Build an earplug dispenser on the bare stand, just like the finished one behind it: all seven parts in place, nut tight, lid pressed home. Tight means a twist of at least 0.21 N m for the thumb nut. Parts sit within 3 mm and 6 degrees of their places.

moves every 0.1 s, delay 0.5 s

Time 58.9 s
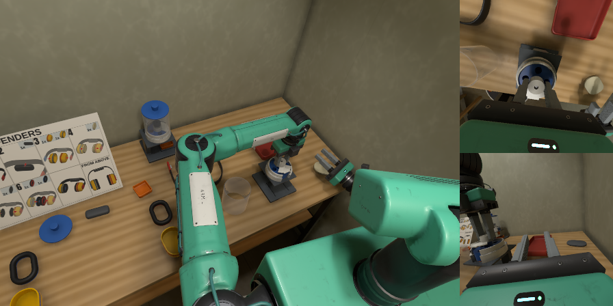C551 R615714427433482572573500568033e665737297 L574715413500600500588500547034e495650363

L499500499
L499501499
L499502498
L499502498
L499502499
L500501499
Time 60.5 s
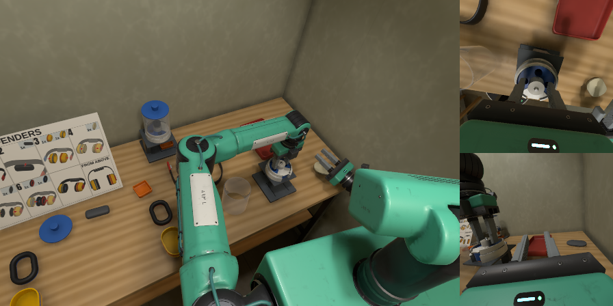C551 R615714428433482572573500568033e665737297 L574718412500600500588500547046e496652363

L499482498500499500500
L497477497500497500500
L490476493501493500500
L483480489501489500500
L476487485500484500500
L472494482500482500500
L470499480500481500500
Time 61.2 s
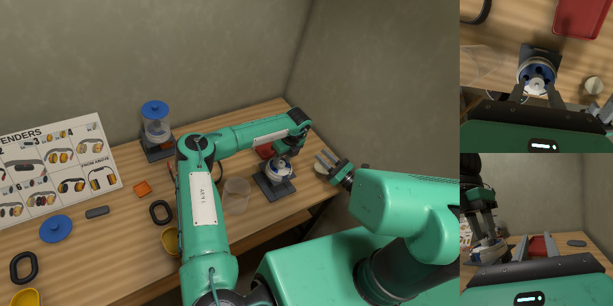C551 R615714428433482572573500568033e665737297 L574712412500600500587500549046e494648363

L469501480500481500500
L469502480499481500500
L469502479499480500500
L469502479500480500500
L469502479500481500500
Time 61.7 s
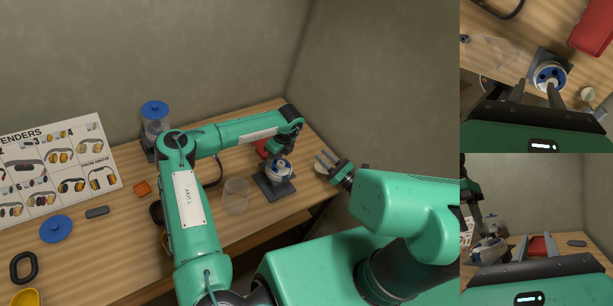C551 R614714428433482572573500568033e665737297 L561706405500600501570500571046e479645360

L468502479500481500500
L468502479499481500500
L469502479499481500500
L469502479500481500500
L469502480500481500500e472499477
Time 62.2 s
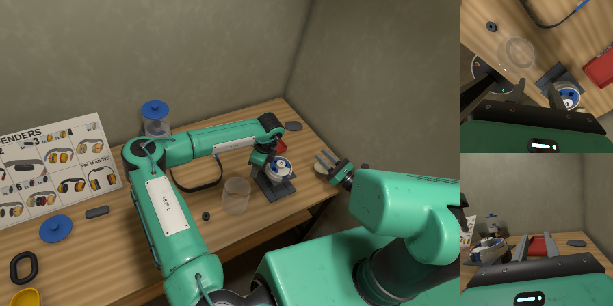C551 R615714428433482572573500568033e665737297 L545707394500600501540499592046e462646352

L469502480500481500497e473498476
L470501480500481500497
L470502480500481500500
L470503481500480500500
L472506482499480500500
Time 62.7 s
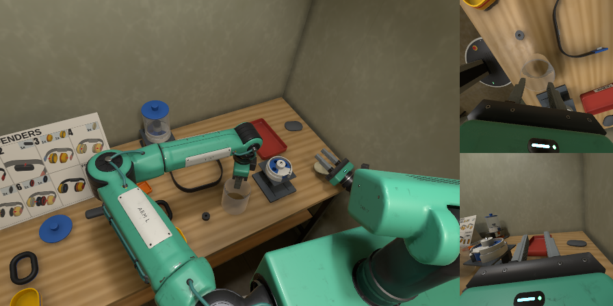C551 R614714428433482572573500568033e665737297 L528709384500600500505500600046e446646341

L477513484499481500500
L483523488500481500500
L489532493500482500500
L493538496500484500500
L496539497500489501500e502518499
